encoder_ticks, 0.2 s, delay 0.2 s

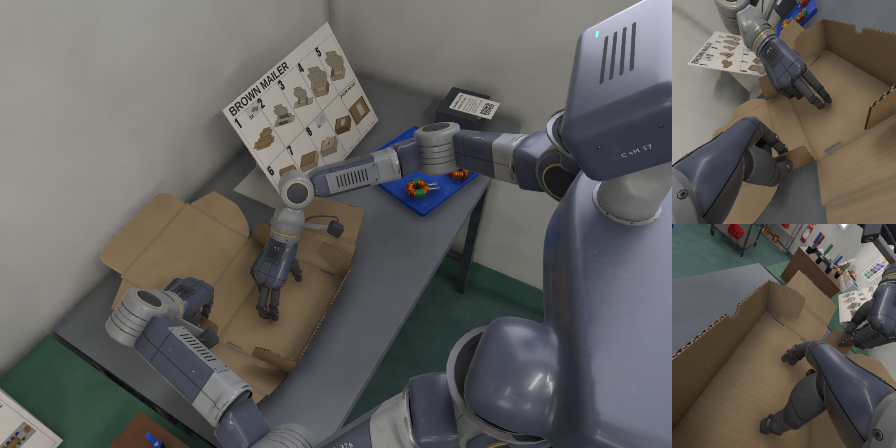R joints 16 65 -79 61 93 -62 -56, 529 28 15, 1 2 -100, 0 100 2, 91, tips 16 -7 124, 24 97 126, 7 100 124, -10 41 65, -21 39 58. L joints 30 63 -52 54 79 -80 -76, 621 173 70, 18 1 -98, -11 99 -1, 0, tips 14 -41 124, 18 -53 125, 6 -44 64, -10 -40 58, -22 -41 52. Torso joints 559. Base. Camera 105 477 922, 35 -56 -75, -88 -47 -6
2235,2785,1151,2740,3108,1338,1410,91,16,-7,124,24,97,126,7,100,124,-10,41,65,-21,39,58,2387,2762,1452,2662,2945,1143,1180,0,14,-41,124,18,-53,125,6,-44,64,-10,-40,58,-22,-41,52,559,0,0,2048

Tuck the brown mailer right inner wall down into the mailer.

2226,2772,1144,2715,3104,1340,1391,75,15,-3,124,24,96,126,7,98,125,-10,41,65,-21,39,58,2505,2635,1418,2894,2873,1189,1148,0,19,-59,116,20,-35,116,6,-44,63,-11,-42,56,-22,-42,51,558,0,0,2048
